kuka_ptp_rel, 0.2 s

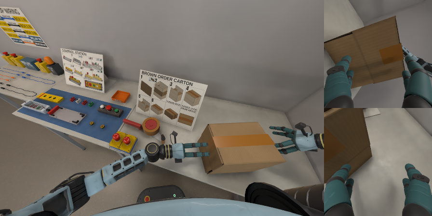R joints 87 114 -113 82 138 -61 -6, 298 -584 968, 46 41 -79, 67 -74 0, 112, tips 19 -66 131, 19 66 131, -19 66 131, -19 -66 131. L joints 19 17 -70 95 124 -26 61, 283 -205 977, -5 -100 0, -31 2 95, 112, tips 18 66 131, 19 -66 131, -19 -66 131, -19 66 131. Torso joints 790. Base. Head -6 50. Camera 128 -11 1486, 64 -7 -77, -10 -99 0

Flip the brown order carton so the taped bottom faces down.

R: PTP_REL {A1 0.08, A2 -0.08, A3 -0.15, A4 -0.21, A5 0.12, A6 -0.05, A7 -0.17}
L: PTP_REL {A1 2.92, A2 0.79, A3 -3.24, A4 -0.03, A5 6.10, A6 1.85, A7 15.35}
